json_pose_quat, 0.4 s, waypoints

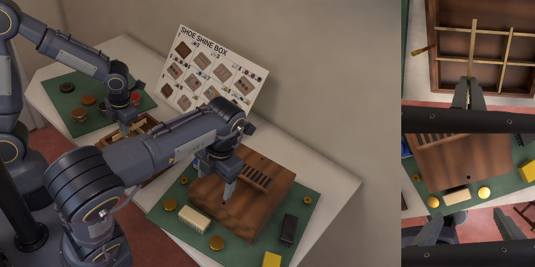R 333 -333 1124, 0 0 -100, -10 -100 0, 80. L 370 77 993, 0 0 -100, -6 -100 0, 4. Base. Camera -108 -627 1825, 55 44 -71, 66 -75 5
{"right": {"position": [0.333, -0.333, 1.124], "rotation": [0.001, -0.999, 0.049, 0.001], "gripper": 0.080}, "left": {"position": [0.370, 0.077, 0.993], "rotation": [0.001, -1.000, 0.028, 0.000], "gripper": 0.004}, "base": [0.000, 0.000, 0.000]}

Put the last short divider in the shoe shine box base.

{"left": {"position": [0.367, 0.071, 0.962], "rotation": [-0.001, -1.000, 0.019, 0.000], "gripper": 0.000}}
